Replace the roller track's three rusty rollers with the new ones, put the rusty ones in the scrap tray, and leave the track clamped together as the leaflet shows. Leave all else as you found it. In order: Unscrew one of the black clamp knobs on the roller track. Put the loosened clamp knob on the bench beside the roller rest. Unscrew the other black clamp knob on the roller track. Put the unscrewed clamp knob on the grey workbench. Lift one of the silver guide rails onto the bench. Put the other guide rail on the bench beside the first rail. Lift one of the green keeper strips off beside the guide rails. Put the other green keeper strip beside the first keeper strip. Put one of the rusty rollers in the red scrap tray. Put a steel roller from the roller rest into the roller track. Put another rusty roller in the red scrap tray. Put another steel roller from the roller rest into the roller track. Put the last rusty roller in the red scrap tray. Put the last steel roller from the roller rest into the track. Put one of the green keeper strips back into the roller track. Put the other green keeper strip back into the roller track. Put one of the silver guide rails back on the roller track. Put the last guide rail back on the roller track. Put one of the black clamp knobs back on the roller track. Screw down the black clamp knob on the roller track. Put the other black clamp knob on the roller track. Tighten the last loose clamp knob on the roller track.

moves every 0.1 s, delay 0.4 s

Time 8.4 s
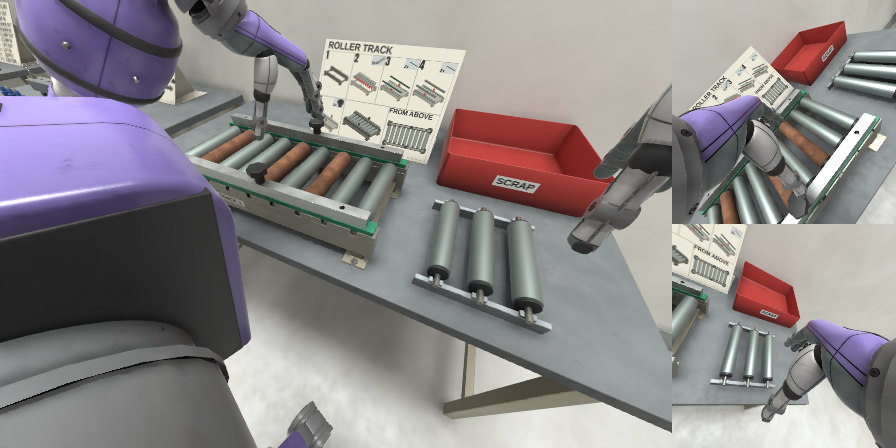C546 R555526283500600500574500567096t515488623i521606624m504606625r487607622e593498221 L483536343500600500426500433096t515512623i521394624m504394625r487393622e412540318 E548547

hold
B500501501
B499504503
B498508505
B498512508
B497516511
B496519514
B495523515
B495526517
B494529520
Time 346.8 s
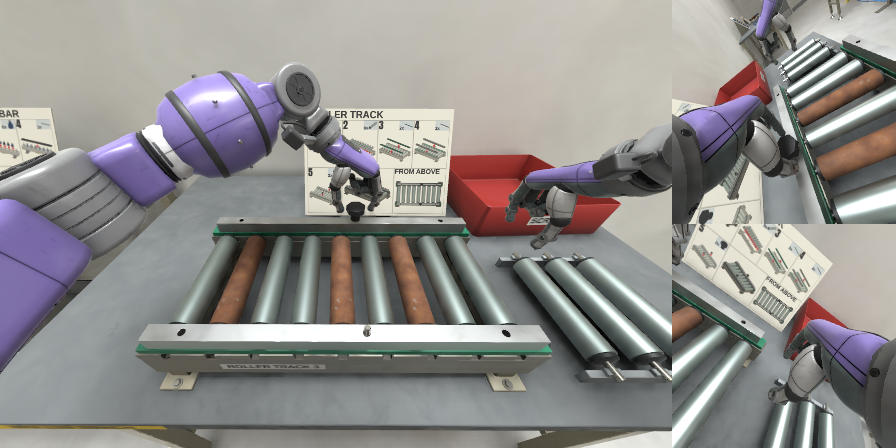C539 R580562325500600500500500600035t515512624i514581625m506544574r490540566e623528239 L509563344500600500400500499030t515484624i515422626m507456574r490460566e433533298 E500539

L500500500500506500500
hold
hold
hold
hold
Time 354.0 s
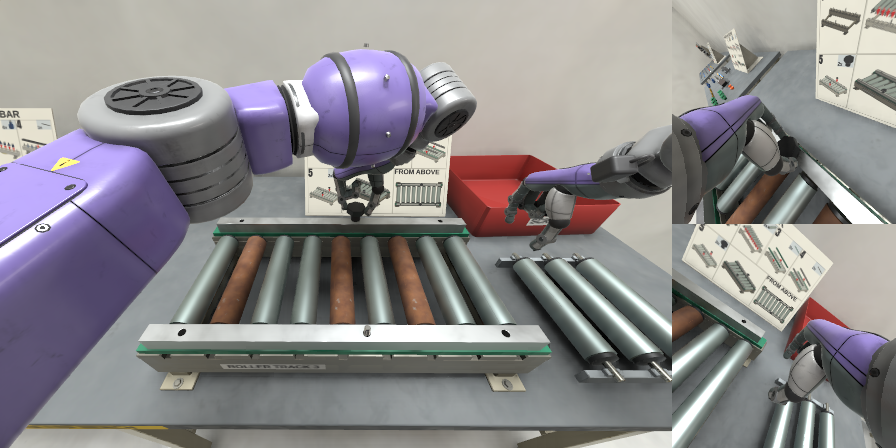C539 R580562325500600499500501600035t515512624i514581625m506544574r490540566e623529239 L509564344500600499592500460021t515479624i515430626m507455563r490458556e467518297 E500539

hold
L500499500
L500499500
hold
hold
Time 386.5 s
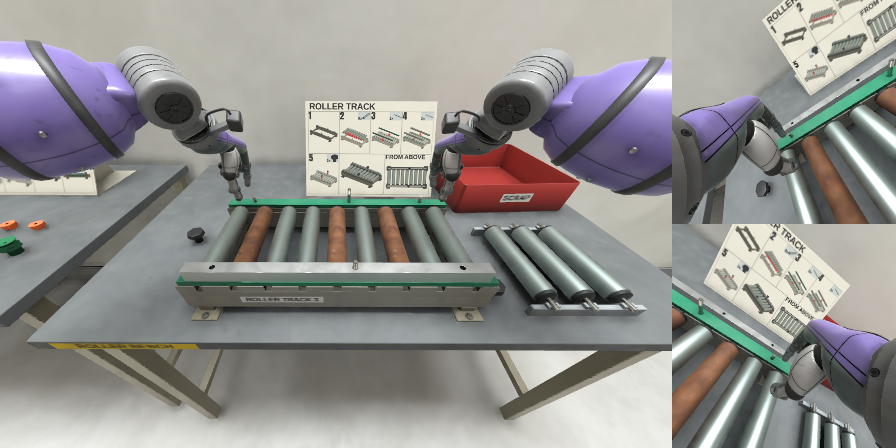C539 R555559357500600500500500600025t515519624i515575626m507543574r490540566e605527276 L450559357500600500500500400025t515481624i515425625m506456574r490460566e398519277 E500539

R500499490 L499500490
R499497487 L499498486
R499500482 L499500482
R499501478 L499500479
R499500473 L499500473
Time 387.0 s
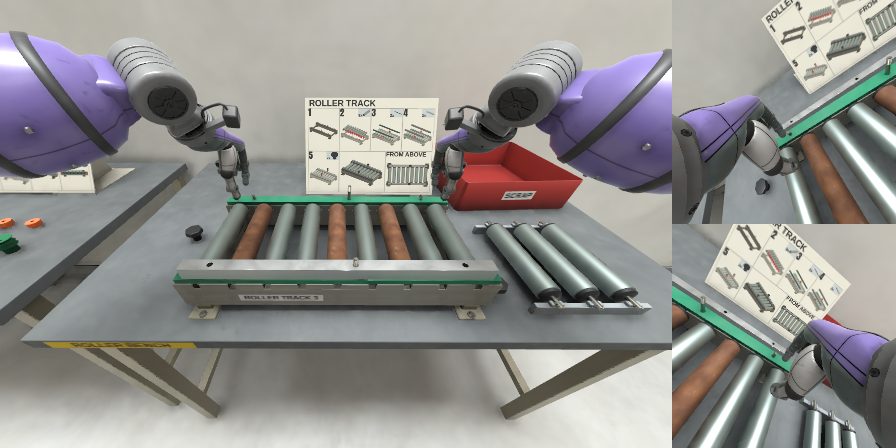C539 R552560351500600500500500600025t515519624i515575626m507543574r490540566e602529272 L448560352500600500499500400025t515481624i515425625m506456574r490460566e395521274 E500539

R499500469 L499500469
R499500469 L499499469e487498483
R499500469 L498500469
R498500469 L498500469
R498500469 L498501468
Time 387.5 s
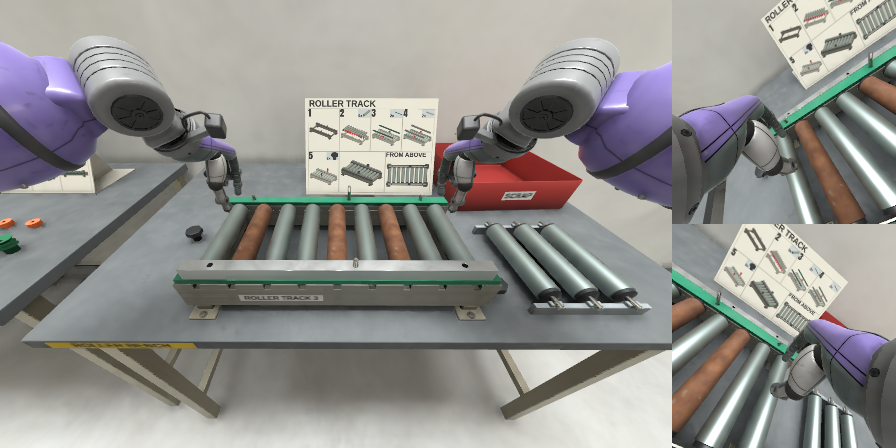C539 R552560339500600501500499600025t515519624i515575626m507543574r490540566e607529267 L447560340500600500499500400025t515481624i515425625m506456574r490460566e389522268 E500539

R499499468 L499500468
R499499468 L500500469
R499501472 L499501473
R499503478499500500500 L499504477
R499508485 L499508484
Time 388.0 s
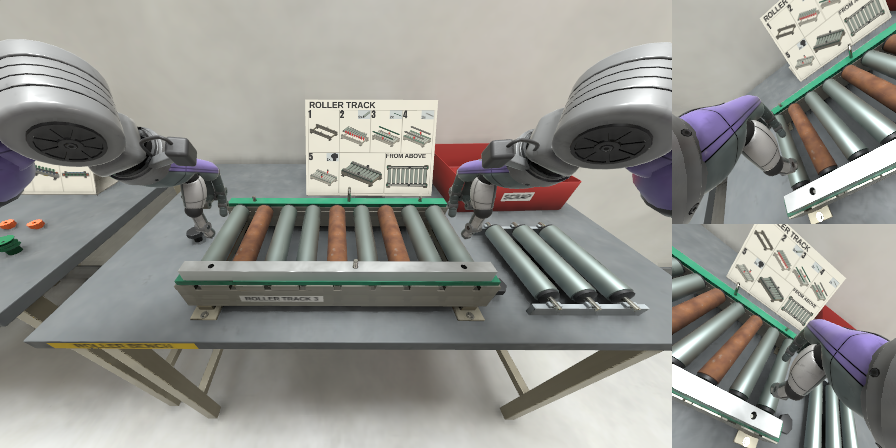C539 R551561322500600501500499600025t515519624i515575626m507543574r490540566e613530258 L446561323500600500499500400025t515481624i515425625m506456574r490460566e382523259 E500539

R500511491 L499511492
R500510496 L500510497
R500507499 L500507499
R500504500
hold
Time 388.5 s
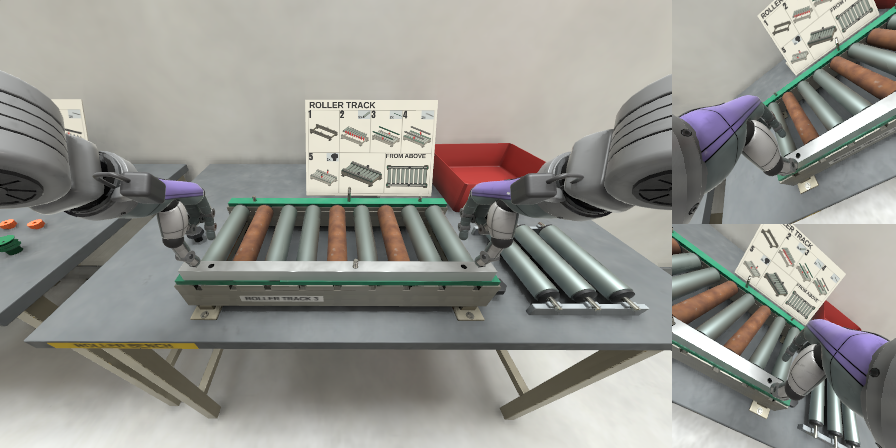C539 R550563310500600501500499600025t515519624i515575626m507543574r490540566e617530251 L445563310500600500499500400025t515481624i515425625m506456574r490460566e378525252 E500539

hold
hold
R500501500 L500502500
R500503500 L500504500
R500507500 L500507500
R500509500 L500509500e500499499
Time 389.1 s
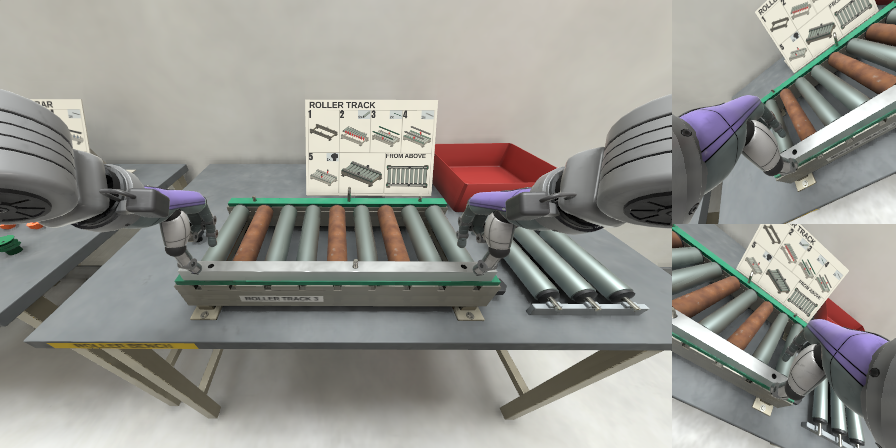C539 R550566309500600500500500600025t515519624i515575626m507543574r490540566e617531250 L445566310500600500499500400025t515481624i515425625m506456574r490460566e378526251 E500539

R500512500 L500512500
R500514500 L500514499
R500513500 L500514499
R500510500 L500510500
R500508500 L500507500
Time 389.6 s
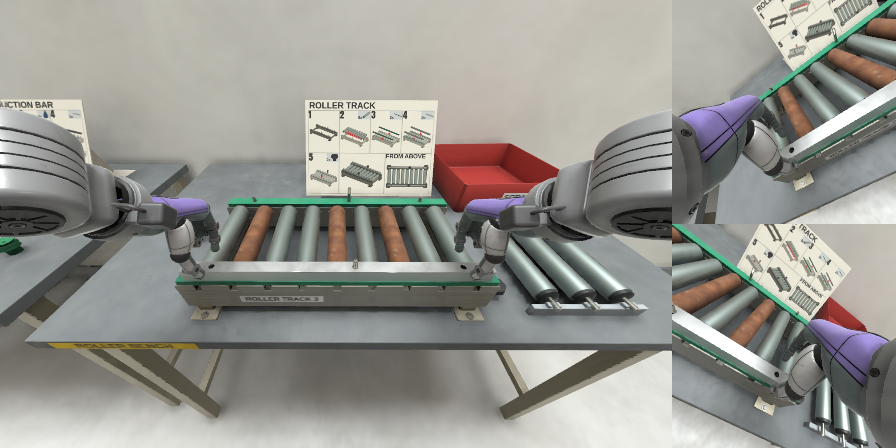C539 R553566312500600500500500600025t515519624i515575626m507543574r490540566e621529253 L448566312500600500500500400025t515481624i515425625m506456574r490460566e381524252 E500539

R500505500 L500505500
hold
hold
hold
hold
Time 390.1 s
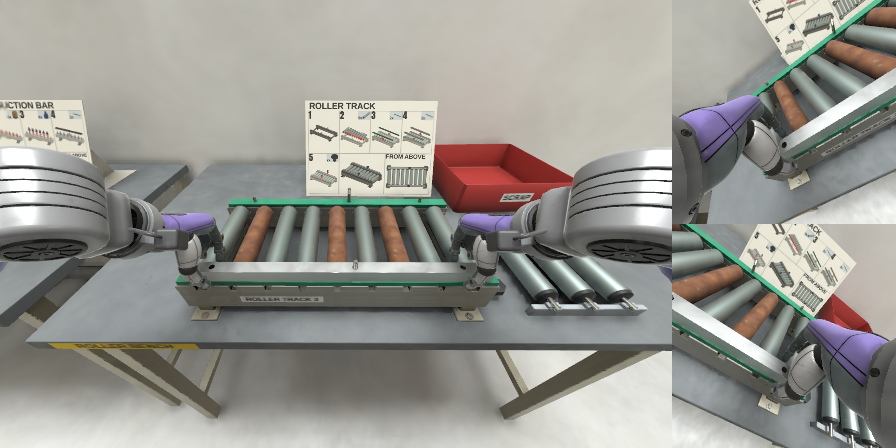C539 R553573312500600500500500600025t515519624i515575626m507543574r490540566e621532252 L448573312500600500500500400025t515481624i515425625m506456574r490460566e381526252 E500539

hold
Rt500505500i500494500 Lt500495500i500505500
hold
Rt500505500i500494500 Lt500495500i500505500
Rt500504500i500493500 Lt500496500i500505500
Rt500504500i500493500 Lt500496500i500505500
Rt500504500i500493500 Lt500496500i500505500
Rt500504500i501493500 Lt500495500i500505500
Rt500504500i500498499 Lt500495500i500505500
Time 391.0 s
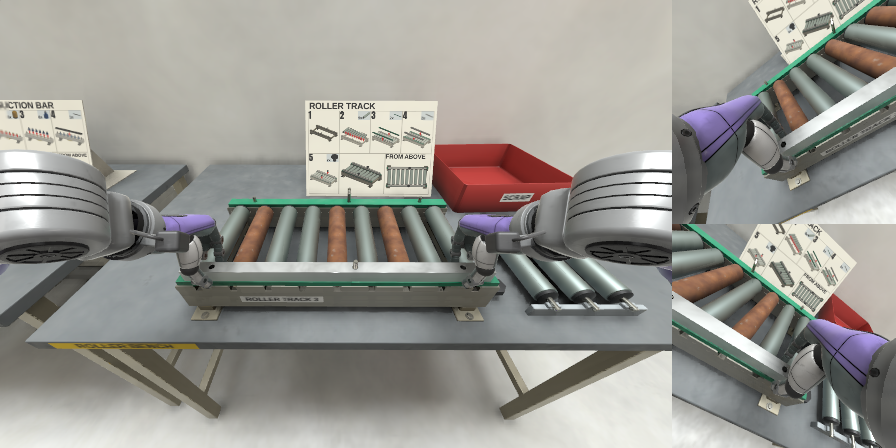C539 R553573312500600500500500600018t515523624i515569626m507543574r490540566e621532252 L448573312500600500500500400018t515476624i515430625m506456574r490460566e381527252 E500539

Rt500505500 Lt500496500i500501500
Rt500506498i501490497m500500499r500500499 Lt500499499i500503499
Rt502517495i504478493m500500497r500500497 Lt501488496i502514495m500500499r500500499
Rt503527489i506468486 Lt502478492i504525491m500500497r500500497
Rt503530488i506468485m500500497r500500497 Lt503470487i506531486
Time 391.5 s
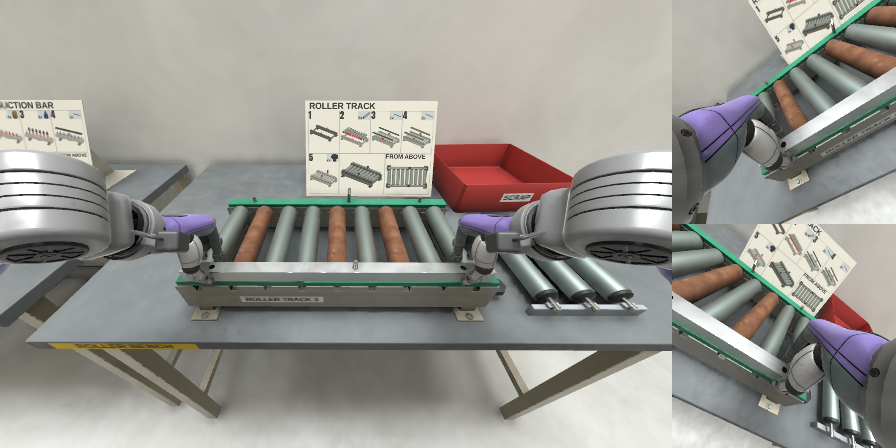C539 R553573312500600500500500600010t515528625i515562626m507543575r490540566e621532252 L448573312500600500500500400010t515471625i515436626m506456574r490460566e381526252 E500539

Rm500500497r500500497 Li505529487m500500497r500500497
Rt503530488m500500497 Lm500500497r500500497
Rm500500497r500500497 Lt503471488m500500497
Rm500500497r500501497 Lm500500497r500499497
hold
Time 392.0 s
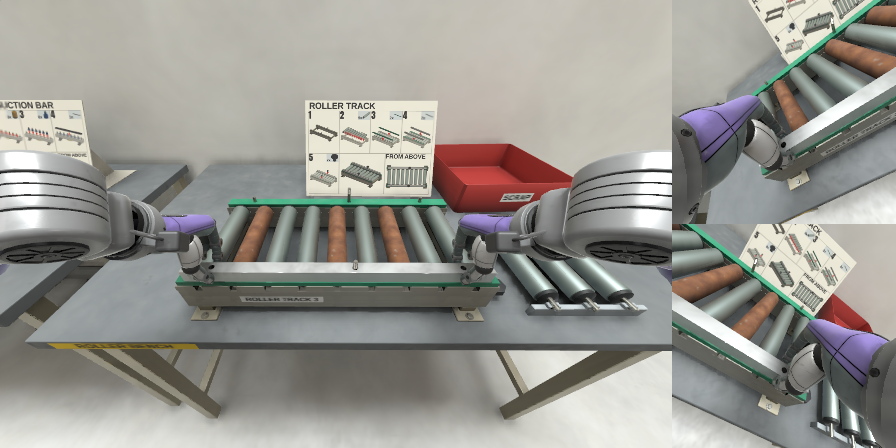C539 R554573312500600500500500600007t515530624i516560626m507543572r490540563e621532252 L448573312500600500500500400007t516469624i516438625m506456572r490460563e381526252 E500539

Rm500500497r500501497 Lm500500497r500499497
hold
Rm500500497r500501498
L500499500m500500497r500499498
R499498500 L500498500
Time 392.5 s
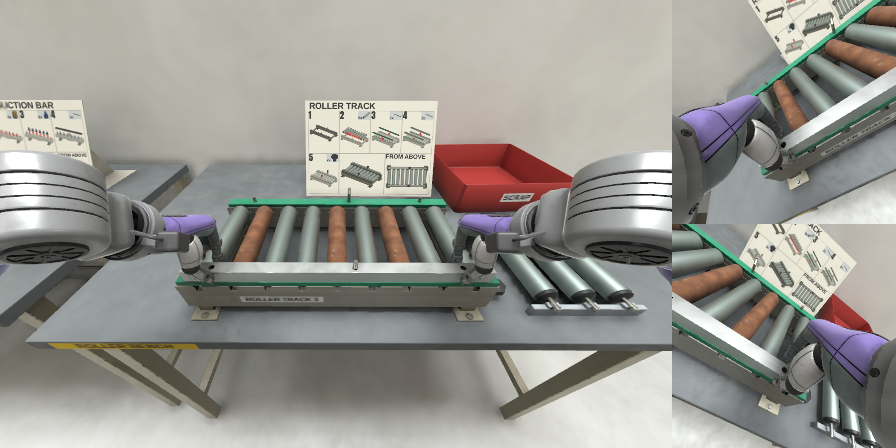C539 R553573312500600500500500600007t515530624i516560626m507544567r490541559e621532252 L448573312500600500500500400007t515469624i515438625m506456568r490459559e381527252 E500539

R499496500m500501499r500501499 L500496500
R500494500 L500494500
R500493500 L500493500
R500494500 L501493500
R500494500 L501494500
